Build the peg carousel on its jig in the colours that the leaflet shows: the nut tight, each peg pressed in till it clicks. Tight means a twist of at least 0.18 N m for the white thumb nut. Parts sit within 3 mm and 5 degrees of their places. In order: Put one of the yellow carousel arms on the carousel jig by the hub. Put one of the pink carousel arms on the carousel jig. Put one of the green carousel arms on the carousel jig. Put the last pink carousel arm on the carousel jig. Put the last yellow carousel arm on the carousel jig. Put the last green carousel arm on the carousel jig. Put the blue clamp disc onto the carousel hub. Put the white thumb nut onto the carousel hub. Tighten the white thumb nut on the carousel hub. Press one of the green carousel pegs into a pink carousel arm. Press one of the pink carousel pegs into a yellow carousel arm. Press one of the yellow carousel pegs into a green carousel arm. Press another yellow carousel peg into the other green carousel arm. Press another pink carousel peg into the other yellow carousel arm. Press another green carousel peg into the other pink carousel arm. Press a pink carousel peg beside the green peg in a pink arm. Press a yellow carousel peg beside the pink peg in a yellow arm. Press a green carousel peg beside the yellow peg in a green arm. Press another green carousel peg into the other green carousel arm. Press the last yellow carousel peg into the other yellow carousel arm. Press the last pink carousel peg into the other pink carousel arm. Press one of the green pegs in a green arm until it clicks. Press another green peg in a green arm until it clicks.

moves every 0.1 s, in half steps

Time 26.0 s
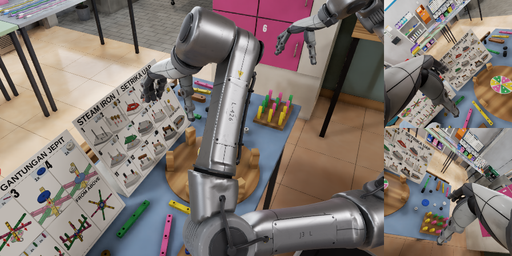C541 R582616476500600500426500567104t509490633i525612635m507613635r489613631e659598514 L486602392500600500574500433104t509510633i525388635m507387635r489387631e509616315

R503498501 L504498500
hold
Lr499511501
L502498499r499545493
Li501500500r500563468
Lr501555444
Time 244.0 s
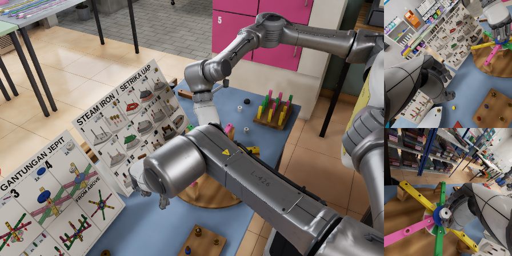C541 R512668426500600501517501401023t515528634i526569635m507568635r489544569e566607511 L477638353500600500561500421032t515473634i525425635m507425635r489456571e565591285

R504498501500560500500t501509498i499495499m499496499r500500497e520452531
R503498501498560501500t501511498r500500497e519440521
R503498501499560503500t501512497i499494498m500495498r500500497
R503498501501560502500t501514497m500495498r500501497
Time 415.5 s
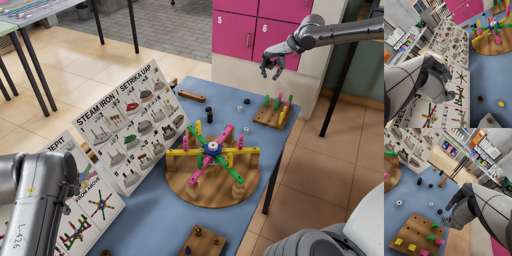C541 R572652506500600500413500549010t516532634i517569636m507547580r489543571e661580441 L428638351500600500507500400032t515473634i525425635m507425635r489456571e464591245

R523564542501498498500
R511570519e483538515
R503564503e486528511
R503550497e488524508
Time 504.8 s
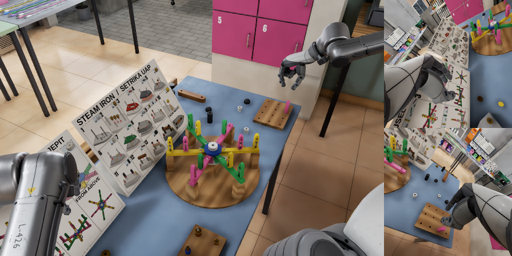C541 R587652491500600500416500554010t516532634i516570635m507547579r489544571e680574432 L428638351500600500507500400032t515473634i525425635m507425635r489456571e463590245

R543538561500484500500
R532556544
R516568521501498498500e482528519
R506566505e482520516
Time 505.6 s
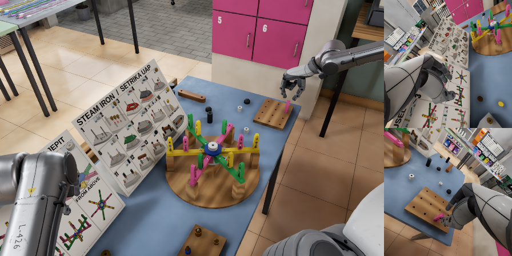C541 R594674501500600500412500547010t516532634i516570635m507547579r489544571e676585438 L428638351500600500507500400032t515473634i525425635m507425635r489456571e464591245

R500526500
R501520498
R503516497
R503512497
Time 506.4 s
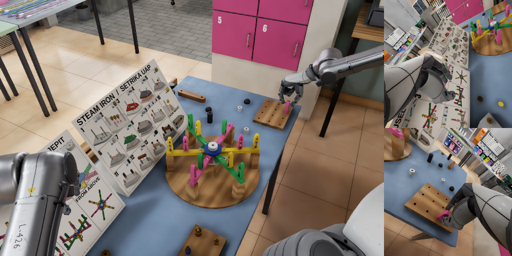C541 R594681501500600500412500547010t516532634i516570635m507547579r489544571e674588440 L428638351500600500507500400032t515473634i525425635m507425635r489456571e463591245

hold
Rt500503500i500497500
Rt501505500i501495500
hold
Rt501504500i501495500
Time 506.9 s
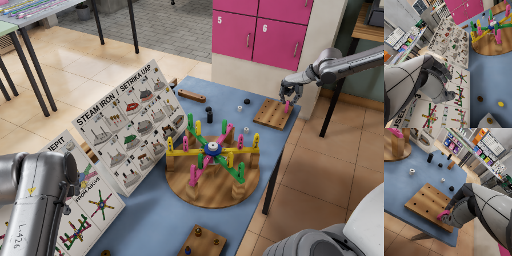C541 R594681501500600500412500548003t516537634i517565635m507547580r489544571e674588440 L428638351500600500507500400032t515473634i525425635m507425635r489456571e463591245

Rt501504500i500495500
Ri500495500
Rt500504498i500495498
Rt501515494i502485494m500500498r500500497
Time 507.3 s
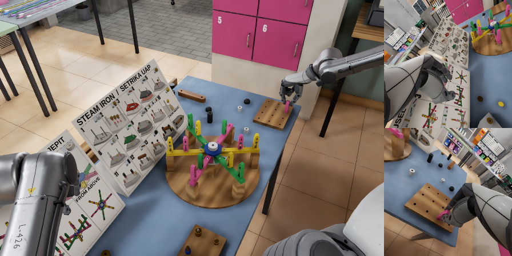C541 R594681501500600500412500548001t516538634i517562636m507547580r489544571e675588440 L428638351500600500507500400032t515473634i525425635m507425635r489456571e463591245

Rt503525490i505477489m500500496
Rt503528488i505475488r500500497
Rt503527489m500500497r500500497
R503496497t503527489m500500497r500500497
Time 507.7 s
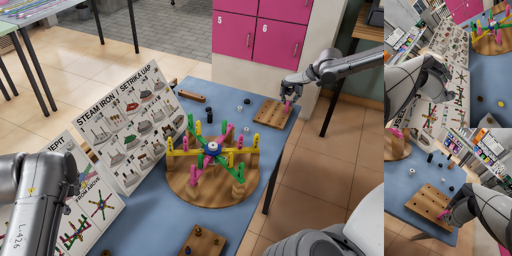C541 R594681501500600500412500548000t517539634i517561635m507548575r489544567e674588440 L428638351500600500507500400032t515473634i525425635m507425635r489456571e463591245

R503494497t503526489i505475488m500500497r500500497
R504490498t503526489m500500497r500500497
R501486498t503526489m500500497r500501497
R501484498t503526489m500500497r500501497
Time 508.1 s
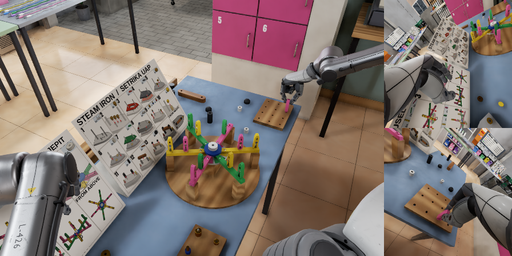C541 R594679501500600500412500548000t517539634i517561635m507548572r489544563e675587439 L428638351500600500507500400032t515473634i525425635m507425635r489456571e463591245

R501482498t503526489m500500497r500501497
R501474498t502526489m500500497r500501498
R501462498t502526489m500501497e501484496
R501448498t502526489r499502499e502478491
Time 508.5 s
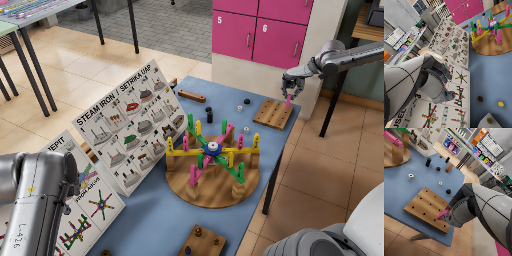C541 R594672501500600500412500548000t517539634i517561635m507549568r489545561e676585438 L428638351500600500507500400032t515473634i525425635m507425635r489456571e463591245

R500436497t502526489e505478491
R490430490t502526489e503476490
R478428482t502526489e496470489
R463440470t502526489e487472494
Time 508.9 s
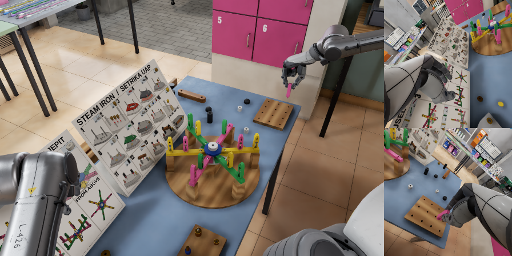C541 R590657498500600500412500548000t517539634i517561635m507549567r488547560e678579435 L428638351500600500507500400032t515473634i525425635m507425635r489456571e463591245

R445460460t502526489e474472500
R434480454502500501500t502526489e463476504
R428492452t502526489e458482504
R429498451500500503500t502526489e455486508
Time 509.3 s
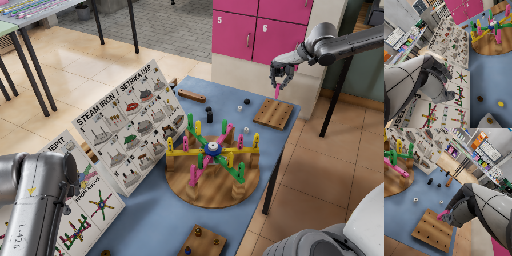C541 R575653489500600501412499548000t517539634i517561635m507549567r488547560e671573435 L428638351500600500507500400032t515473634i525425635m507425635r489456571e463591245

R432498448t502526489
R432496448500500503500t502526489
R432496448502502504500t502526489
R432496448t502526489
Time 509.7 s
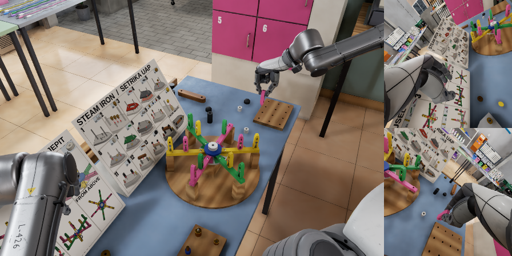C541 R561653479499600502413498548000t517539634i517561635m507549567r488547560e662571437 L428638351500600500507500400032t515473634i525425635m507425635r489456571e463591245

R432496448500500503500t502526489e451500509
R432498450t502526489e446500510
R431498449500500503500t502526489e444506512
R434500452t502526489e444508509
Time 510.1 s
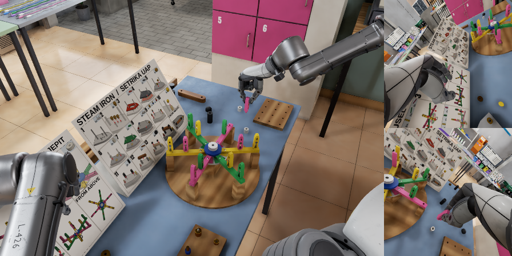C541 R543653466497600502413497549000t517539634i517561635m507549567r488547560e651571439 L427638351500600500507500400032t515473634i525425635m507425635r489456571e463590245

R440500454t502526489e447508506
R449502461t502526489e451508504
R458504469t502526489e457508506
R469510478t502526489e465512505
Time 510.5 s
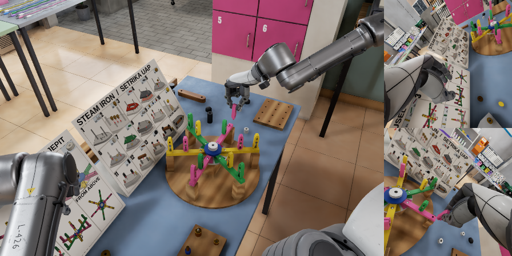C541 R533653459497600502413497549000t517539634i517561635m507549567r488547560e640573440 L427638351500600500507500400032t515473634i525425635m507425635r489456571e464591245

R483516486t502526489e477518507
R492518494t502526489e487518507
R498514496t502526489e491514505
R503508497t502526489
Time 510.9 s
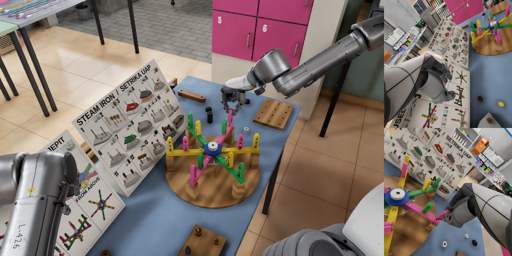C541 R530658457497600502413496549000t517539634i517561635m507549567r488547560e637576441 L428638351500600500507500400032t515473634i525425635m507425635r489456571e463591245

Rt502526489
R503498500t502526489
Rt502526489
Rt502526489
R501498498502498501500t502526489
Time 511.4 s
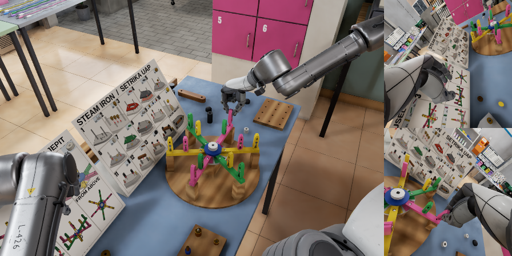C541 R530658457497600502413496549000t517539634i517561635m507549567r488547560e637576441 L428638351500600500507500400032t515473634i525425635m507425635r489456571e464591245

R501500498502496501500t501526488
R501500498500496500500t501526488
R501500498t501526489
Rt501526489
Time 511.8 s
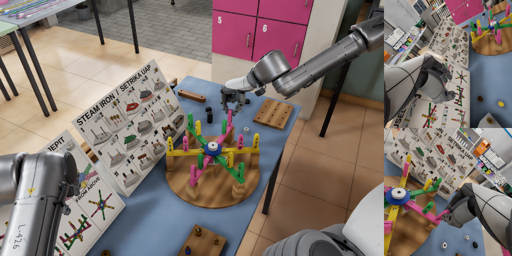C541 R529658457497600502412496547000t517539633i517561635m507549567r488547560e637576441 L428638351500600500507500400032t515473634i525425635m507425635r489456571e463591245

R504502498t501526489
R504502498t501526489
R503502500t501526489
R501504498t501526489
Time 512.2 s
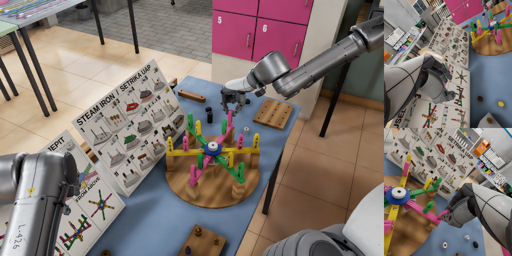C541 R530659457497600502412496547000t517539633i517561635m507549567r488547560e637577442 L428638351500600500507500400032t515473634i525425635m507425635r489456571e464591245

R501506498t501526489
Rt501526489
Rt501526489
R503502500t501526489
Rt501526489
Rt501526489
Rt501526489
R504504501t501526489
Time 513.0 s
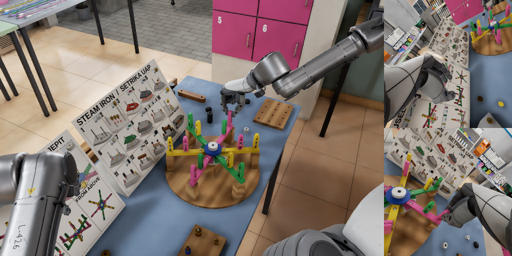C541 R529659457497600502412496547000t517539633i517561635m507549567r488547560e637577442 L428638351500600500507500400032t515473634i525425635m507425635r489456571e463591245

R504506501t501526489
R504510501t501526489
R504512498t501526489
R504514498t501526489
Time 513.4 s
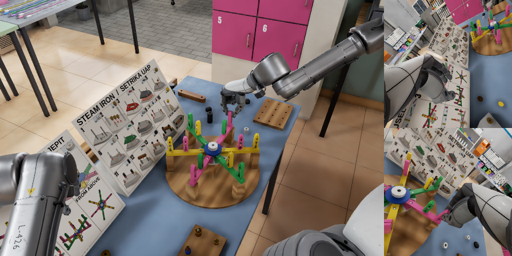C541 R529660457497600503412496547000t517539633i517561635m507549567r488547560e637578442 L428638351500600500507500400032t515473634i525425635m507425635r489456571e463591245

R503514500t501526489
R503514500t501526489
R503512500t501526489
Rt501526489
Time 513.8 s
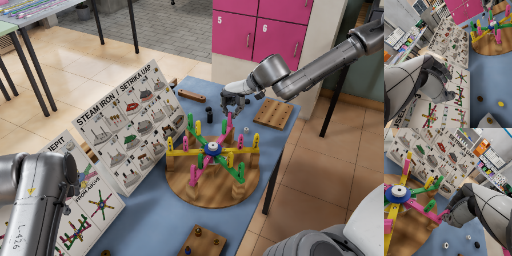C541 R529661457496600503412496547000t517540633i517561635m507549567r488547560e637579443 L428638351500600500507500400032t515473634i525425635m507425635r489456571e463591245

R504508501t501526489
R504502501t500526489
R506498499t500526489
R504494498t500526489
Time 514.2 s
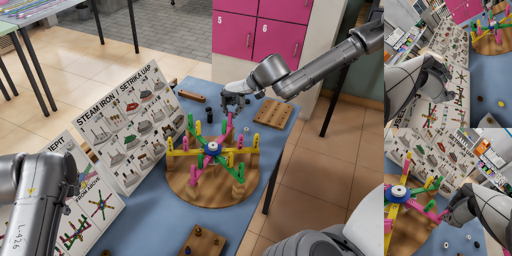C541 R530661457497600502412496547000t517539633i517561635m507549567r488547560e637579442 L427638351500600500507500400032t515473634i525425635m507425635r489456571e463591246

R504492498t500526489
Rt500526489
Rt500526489
Rt500526489
Rt500526489
Rt500514495i503487495
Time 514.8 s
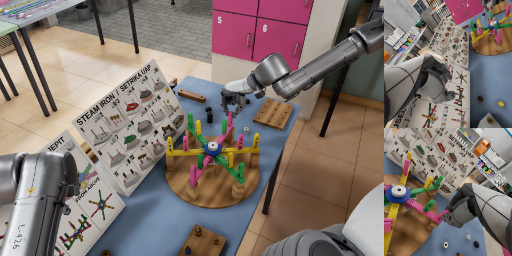C541 R530660457497600502412496547000t517539633i517561635m507549567r488547560e637578442 L427638351500600500507500400032t515473634i525425635m507425635r489456571e464591245

R501500498t500501500i500499500
Rt500499500i500501500
R503500500
R503498500t500500499i500500499
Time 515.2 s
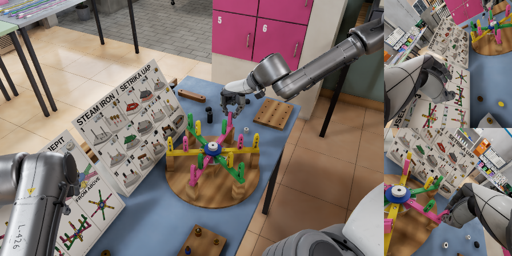C541 R530661457497600502412496547003t516537634i517563635m507549567r488547560e637579442 L428638351500600500507500400032t515473634i525425635m507425635r489456571e464591245

R503496500t500499500i500500499
R503492500t499496500i499504500m500500501
R504486498t499491500i499510500m500500502r500498505
R503478497t498489500i499513500m500498508r500499505
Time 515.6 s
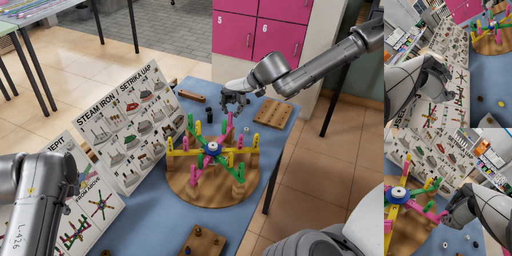C541 R530658457497600502412496547012t515531634i517570635m507549569r488546563e637577442 L428638351500600500507500400032t515473634i525425635m507425635r489456571e463591245

R503472497t498488500i499513500m499499505r501499506e495476491
R504462498t498489500i500511500m499498508r501499506e496468486
R504448498t498489500i500511500m499500506e499460482
R512438502498500499500t498489500i500511500r500498504
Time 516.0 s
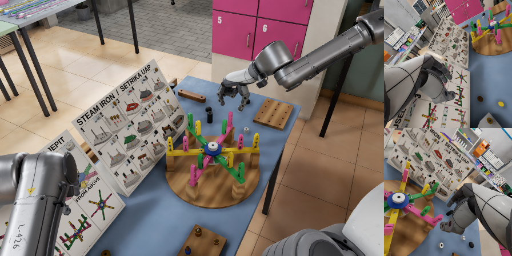C541 R530649457497600502412496546032t513517634i516585635m506547578r489544569e638571439 L427638351500600500507500400032t515473634i525425635m507425635r489456571e463591245

R521432509t498489500i500511500m500501503
R533440519500500497500t498489500i500511501
R549458532498500496500t498489500i500511501
R560472541t498489500i500511500
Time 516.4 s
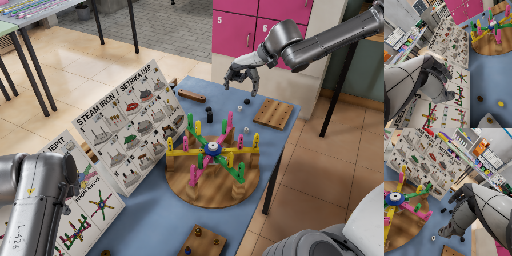C541 R538638462498600501411498546053t511504634i516600636m506547580r489543571e644563435 L427638351500600500507500400032t515473634i525425635m507425635r489456571e463591245

R563482543500500497500t498489500i500510500e542496495
R558488539500500497500t498489500i500510499e535498495
R549490532t499492499i501507499
R536492522498500499500i500504499
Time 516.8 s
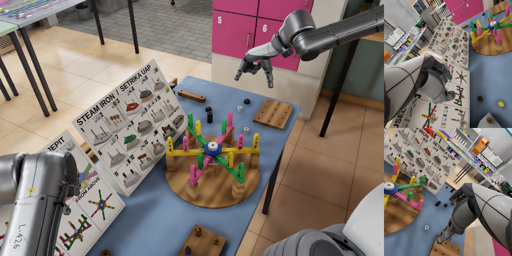C541 R550636471499600501411499546072t509491633i516611635m506547580r489543571e654563434 L428638351500600500507500400032t515473634i525425635m507425635r489456571e463591245

R524494512
R515498504t500499500
R507498501
hold
hold
